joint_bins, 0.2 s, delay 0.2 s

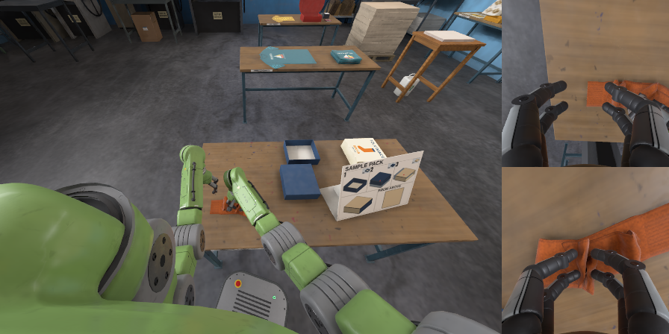R joints -47 31 13 41 148 103 109, 442 194 31, 0 0 -100, 6 100 0, 18, tips 18 -18 145, 18 16 144, -18 16 144, -18 -16 144. L joints 24 -17 60 60 47 -129 133, 445 363 106, 0 0 -100, 36 -93 0, 56, tips 18 36 147, 18 -36 146, -18 -36 147, -18 36 147. Torso joints 818. Base. Camera 105 25 838, 58 18 -79, 30 -96 0

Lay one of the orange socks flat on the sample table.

129 118 145 137 116 151 108 181 128 120 128 128 138 128 128 138 128 128 118 128 125 123 130 130 128 128 130 84 128 126 128 128 130 128 128 131 128 128 125 128 128 128 128 128
